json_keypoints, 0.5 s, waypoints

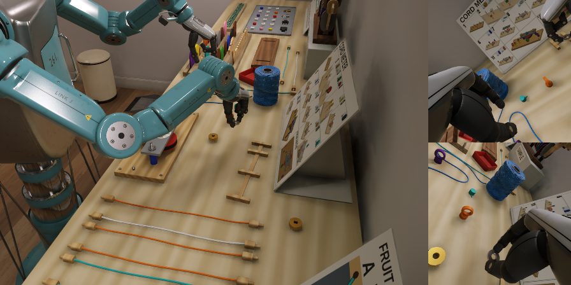R 589 -62 82, 1 0 -100, 76 65 1, 6, tips 15 33 124, 16 63 125, 7 44 63. L 536 180 175, 0 -1 -100, -95 30 0, 17, tips 15 -25 124, 15 -69 126, 7 -44 74. Base. Camera 376 -909 643, 14 79 -59, 98 -18 -1
{"right": {"points": [587.6, -62.1, 202.0, 578.9, -70.6, 82.0, 598.6, -53.9, 82.1], "thumb": [15.3, 33.0, 123.8], "index": [16.2, 63.2, 125.1], "middle": [6.8, 44.3, 62.9]}, "left": {"points": [536.4, 181.0, 294.5, 518.8, 185.9, 174.5, 553.9, 174.8, 174.5], "thumb": [15.2, -24.5, 124.3], "index": [15.2, -68.9, 125.8], "middle": [6.5, -43.8, 73.9]}, "base": [0.0, 0.0, 0.000]}

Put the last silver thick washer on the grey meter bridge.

{"right": {"points": [444.7, -14.1, 233.7, 437.5, -20.6, 113.7, 452.8, -7.7, 113.7], "thumb": [16.2, 43.7, 120.4], "index": [17.4, 52.8, 122.0]}, "left": {"points": [536.3, 180.8, 294.6, 518.9, 185.7, 174.6, 553.6, 174.9, 174.6], "thumb": [15.5, -25.1, 124.3], "index": [15.1, -68.7, 125.7], "middle": [6.5, -43.9, 74.1]}}
